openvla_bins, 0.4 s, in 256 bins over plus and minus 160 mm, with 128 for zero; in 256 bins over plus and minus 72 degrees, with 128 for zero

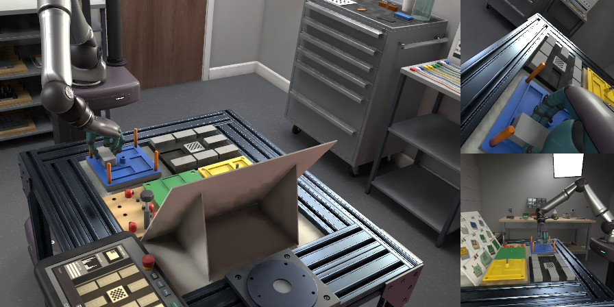R -348 -3 1333, -9 82 57, 82 -26 50, 28, tips 14 24 124, 22 67 125, 6 67 125, -10 43 56, -22 42 51. Base. Camera 1643, 9 -84 -53

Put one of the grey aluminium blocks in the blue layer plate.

128 128 129 128 128 128 35 128 128 128 128 128 128 128 128 128 128 128 128 128 128 128 128 128 128
